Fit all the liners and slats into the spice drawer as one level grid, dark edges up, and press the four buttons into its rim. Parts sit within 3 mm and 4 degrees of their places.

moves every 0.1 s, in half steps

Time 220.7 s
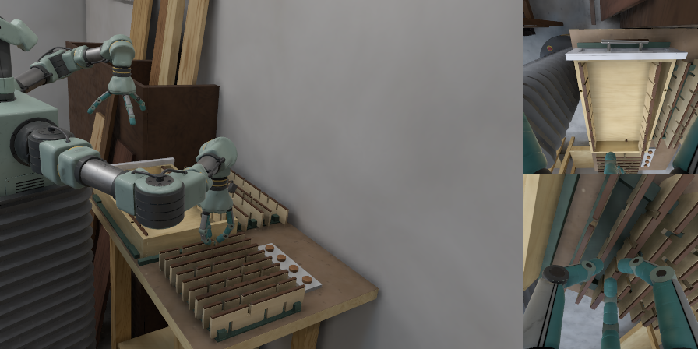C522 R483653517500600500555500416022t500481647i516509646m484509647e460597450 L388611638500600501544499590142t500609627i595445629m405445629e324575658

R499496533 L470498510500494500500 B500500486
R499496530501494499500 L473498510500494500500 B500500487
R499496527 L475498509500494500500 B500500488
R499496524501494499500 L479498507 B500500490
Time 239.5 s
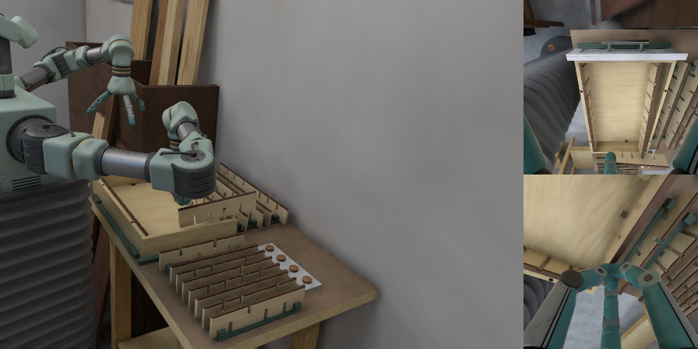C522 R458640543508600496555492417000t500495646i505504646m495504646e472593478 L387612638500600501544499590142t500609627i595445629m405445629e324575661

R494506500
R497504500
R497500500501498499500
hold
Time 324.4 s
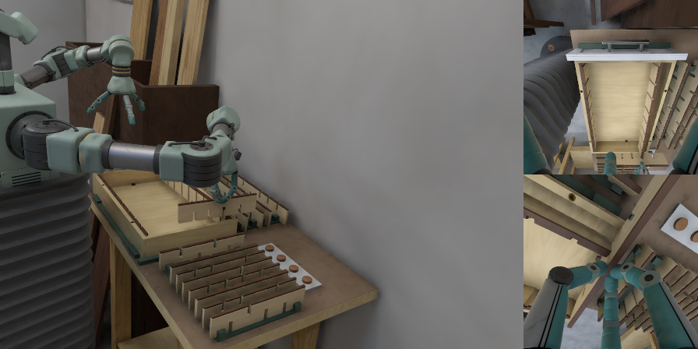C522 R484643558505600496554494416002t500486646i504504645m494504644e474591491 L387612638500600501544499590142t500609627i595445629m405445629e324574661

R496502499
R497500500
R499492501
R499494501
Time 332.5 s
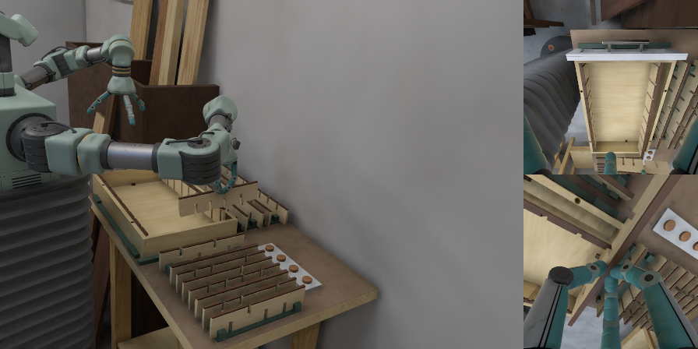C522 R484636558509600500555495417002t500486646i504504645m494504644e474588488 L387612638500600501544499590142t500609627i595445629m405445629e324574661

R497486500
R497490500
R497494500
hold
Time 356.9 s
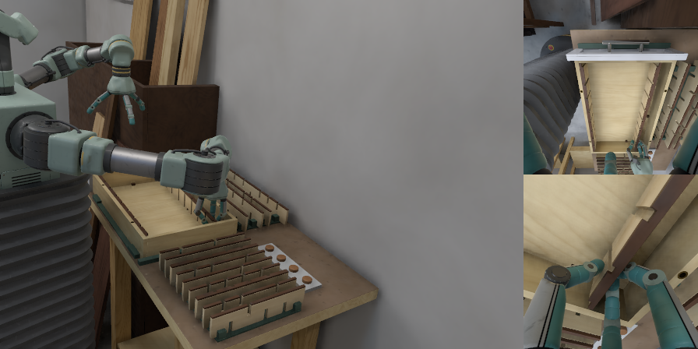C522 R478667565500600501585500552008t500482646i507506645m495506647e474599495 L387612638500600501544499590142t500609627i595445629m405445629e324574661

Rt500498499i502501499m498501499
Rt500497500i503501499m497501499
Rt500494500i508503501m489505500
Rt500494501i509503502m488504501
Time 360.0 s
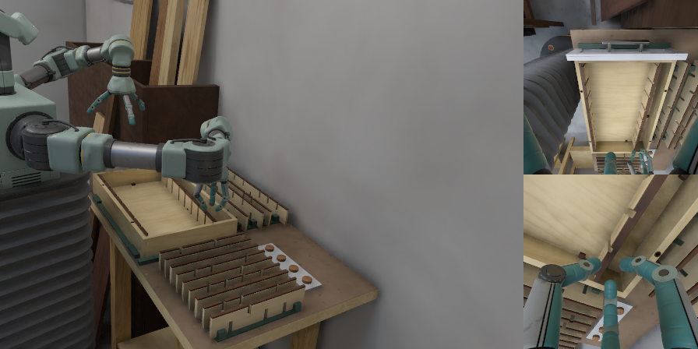C522 R477653566500600500585500552028t500478646i519511647m480511647e475591495 L387612638500600501544499590142t500609627i595445629m405445629e324574661

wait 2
R490498504t500494500i506503500m495503500
R479496510t500486500i513507500m488507500
R465496518500498500500t500478500i519511500m482511500
R451494524t500475500i523513500m478513500
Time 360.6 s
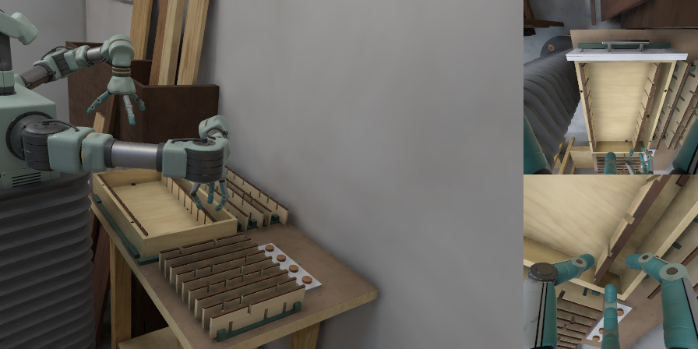C522 R475652567500600500585500552053t500465647i529517647m471517647e475591496 L387612638500600501544499590142t500609627i595445629m405445629e324574661

R439494530500496500500t500474500i524514500m476514500
R429492534t500476500i525514500m475514500e499510547
R422490538500496500500t500473500i525514499m475514499
R419490538t500474497i524514496m476514496
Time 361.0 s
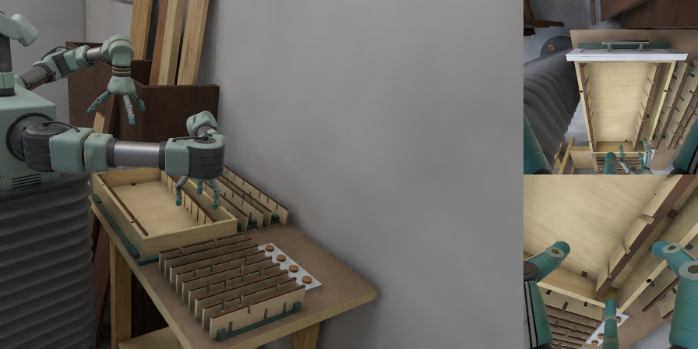C522 R464652573500600500584500554120t500432647i559534648m441534648e475592503 L387612638500600501544499590142t500609627i595445629m405445629e324575661

R422490544t500474492i524514491m476514491
R425494547500498500500t500477488i524514486m476514486
R427500548t500476483i522513484m478513484
R427500548500498500500i515509488
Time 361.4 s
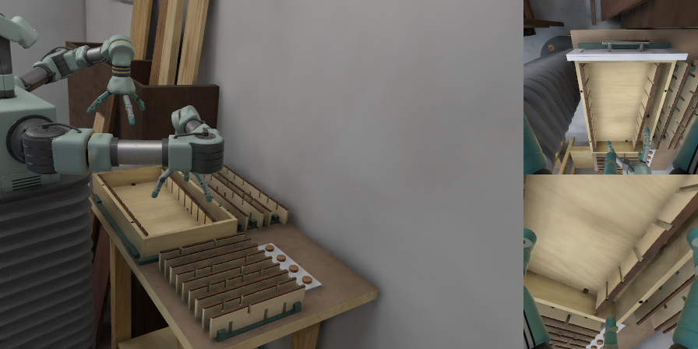C522 R451651581500600500584500555142t500400635i587550635m412551635e473592514 L387611638500600501544499590142t500609627i595445629m405445629e324575661

R428502550t500490492
R428504550500498500500t500497497
R434506547e479516572
R439504541
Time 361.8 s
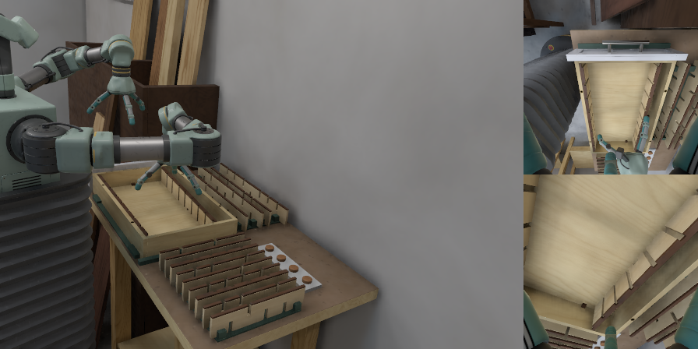C522 R440652590500600500583500556142t500391627i594554630m406555629e471593527 L387612638500600501544499590142t500609627i595445629m405445629e324575661

R452502531
R466500523
R480498511
hold
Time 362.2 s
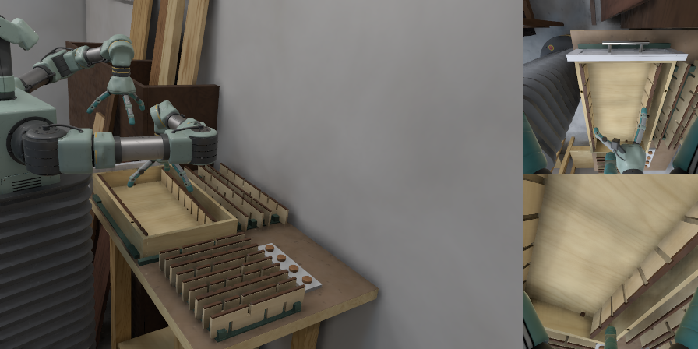C522 R433653595500600500583500556142t500391627i594554630m406555629e468594534 L387611638500600501544499590142t500609627i595445629m405445629e324575660

hold
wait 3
R500498497
R501500496
hold
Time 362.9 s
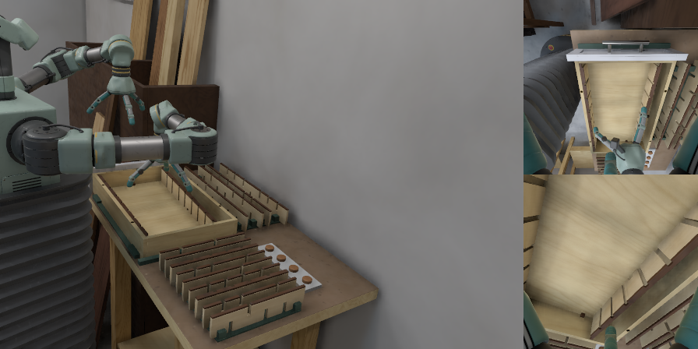C522 R433653595500600500583500556142t500391627i594554630m406555629e468595534 L387612638500600500544499590142t500609627i595445629m405445629e324575660

hold
hold
hold
R500502497
R500510497
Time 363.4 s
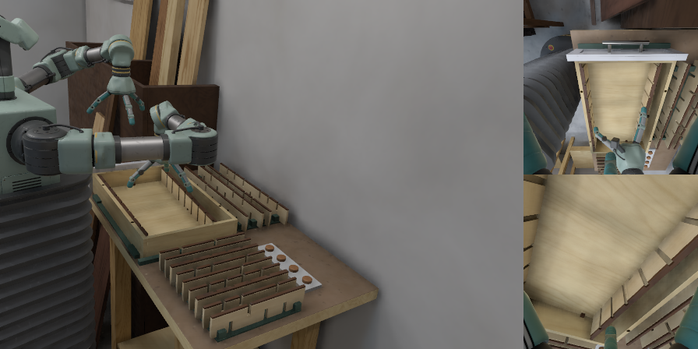C522 R433653594500600500583500556142t500391627i594554630m406555629e468595534 L387612638500600501544499590142t500609627i595445629m405445629e324575660

R500520497
R500530497500498500500
R500538494
R499544493
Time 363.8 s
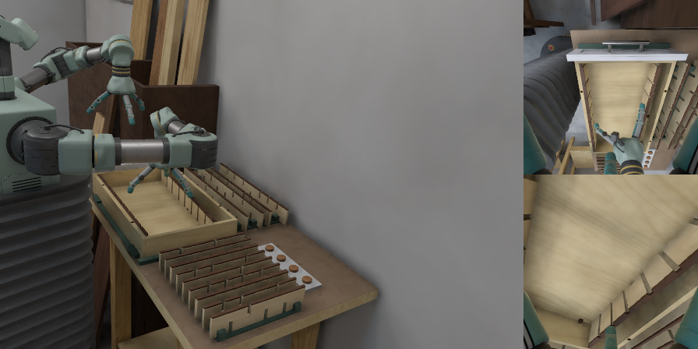C522 R433659594500600500583500556142t500391627i594554630m406555629e468598533 L387612638500600501544499590142t500609627i595445629m405445629e324575660

R499544493
R501546496
R504546496
R504546496
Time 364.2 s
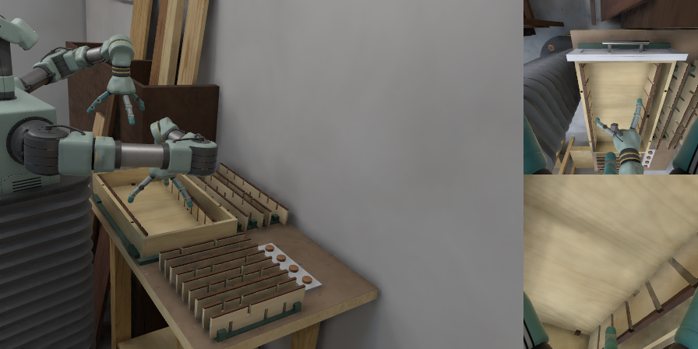C522 R434667594500600500582500557142t500391627i594554630m406555629e468603533 L387612638500600501544499590142t500609627i595445629m405445629e324575660

R501544496
R501540499
R499532499
R500522500
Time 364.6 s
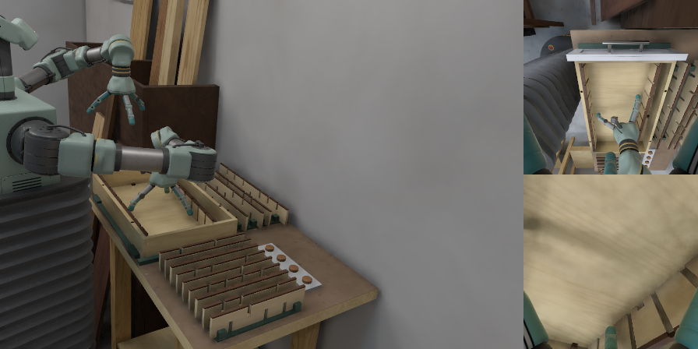C522 R434673593500600500583500556142t500391627i594554630m406555629e468607532 L387612638500600501544499590142t500609627i595445629m405445629e324575660

R497512500
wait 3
R500498497
hold
R501496499
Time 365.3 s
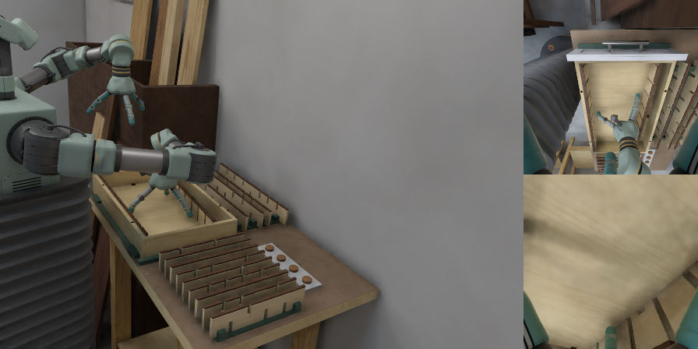C522 R434675594500600500582500557142t500391627i594554630m406555629e468608532 L387612638500600501544499590142t500609627i595445629m405445629e324575660

R503496500
R506496503
R506498503
R504498504
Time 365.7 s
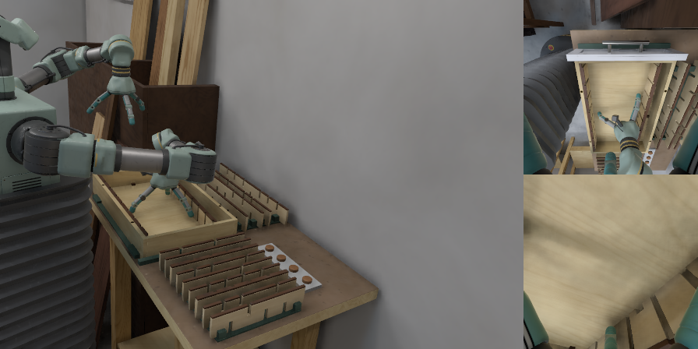C522 R435675594500600500582500557142t500391627i594554630m406555629e468608532 L387612638500600501544499590142t500609627i595445629m405445629e324575660

R504498504
R506498506
R507498504
R507498504
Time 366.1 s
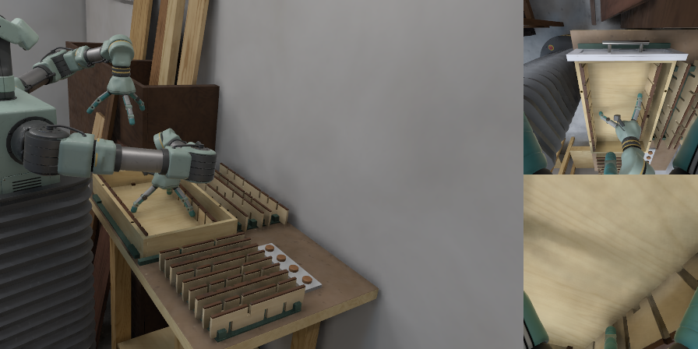C522 R436675595500600500583500556142t500391627i594554630m405555629e468608533 L387612638500600501544499590142t500609627i595445629m405445629e324575660

R507496504m499501499
R507496504
R506498503m498501499
R506498503m499501499
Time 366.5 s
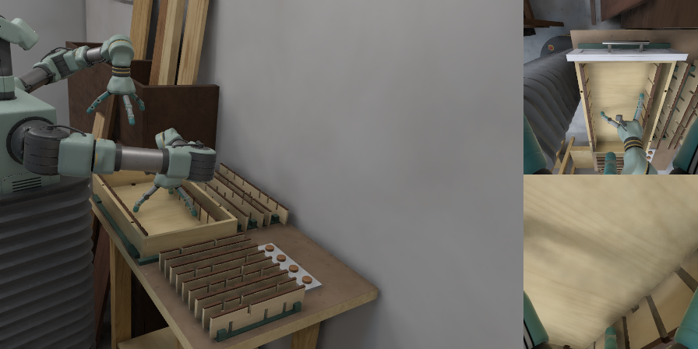C522 R437675596500600500583500556142t500391627i594554630m405555629e468608533 L387612638500600501544499590142t500609627i595445629m405445629e324575660

R506498503
R507498501
R507498501
R506498503
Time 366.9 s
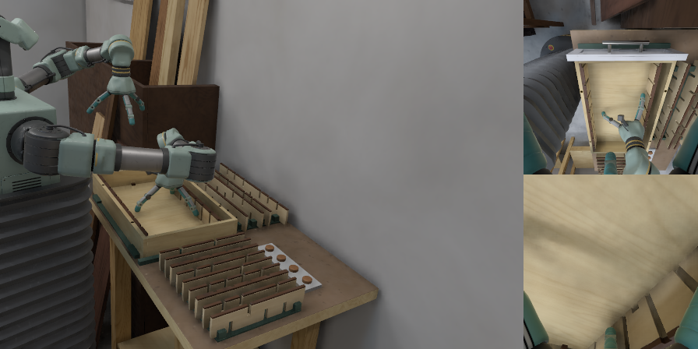C522 R439675597500600500583500556142t500391627i594554630m404555628e468607533 L387612638500600501544499590142t500609627i595445629m405445629e324575660

R506498503
R506498503
R506498503
R507498504
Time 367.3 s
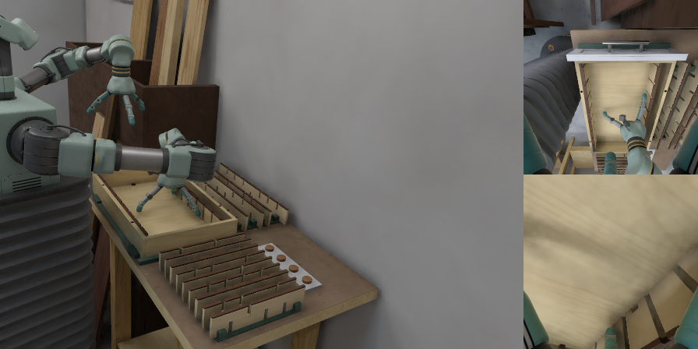C522 R440675598500600500583500556142t500391627i594554630m404555628e468607533 L387612638500600501544499590142t500609627i595445629m405445629e324575660

R506498503
R506498503i502501498
R506498503
R507498504i502502498m501500500
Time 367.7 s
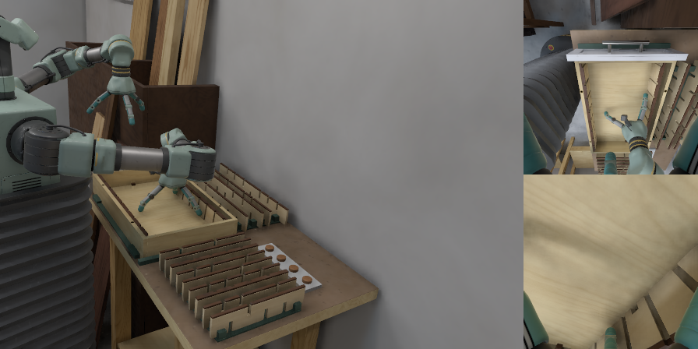C522 R441675598500600500582500557142t500391627i594554630m404555628e467607534 L387612638500600501544499590142t500609627i595445629m405445629e324575660

R507498504i502502498
R507498504i501501499
R507496504m498501499
R507498504
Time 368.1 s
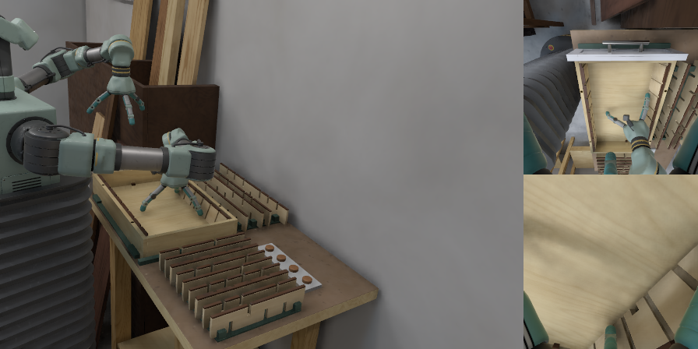C522 R442675599500600500582500557142t500391627i596555628m406554630e467607534 L387612638500600501544499590142t500609627i595445629m405445629e324575660

R507496504m498501498
R506496506m500501499
R506496506
R506496503
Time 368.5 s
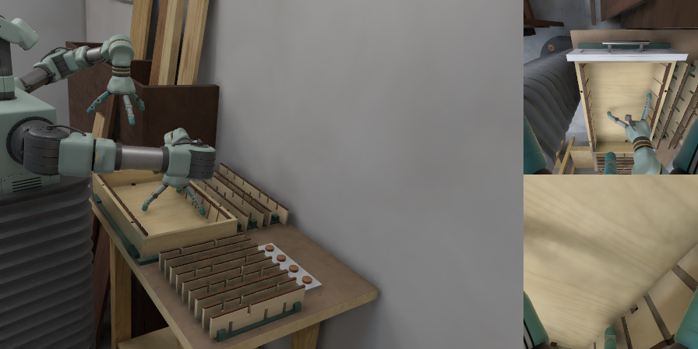C522 R444675600500600500583500557142t500391627i596555629m404555629e467607535 L387612638500600501544499590142t500609627i595445629m405445629e324575660

R506498503
R507498501
R506498503
R506498503
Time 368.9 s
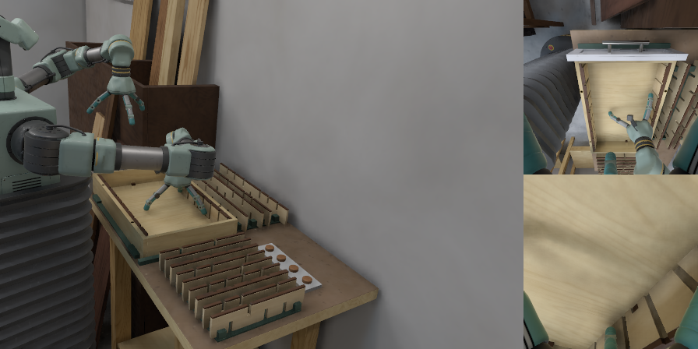C522 R445675601500600500582500557142t500391627i595555629m405555629e467606535 L387612638500600501544499590142t500609627i595445629m405445629e324575660

R507498504
R507496504
R507496504
R499498499
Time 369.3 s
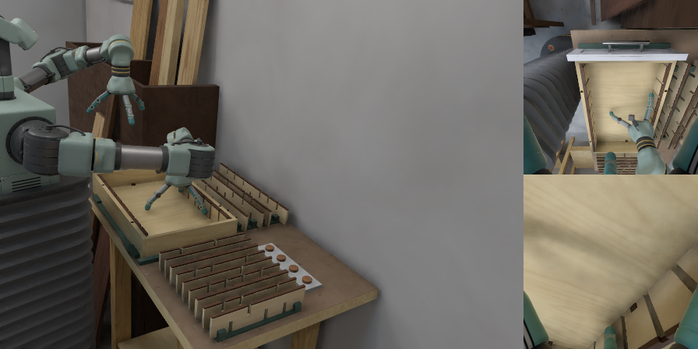C522 R446675602500600500583500556142t500391627i596553629m405553629e467606535 L387611638500600501544499590142t500609627i595445629m405445629e324575660

hold
Ri500503499m500504499
Ri500503499m500503499
hold
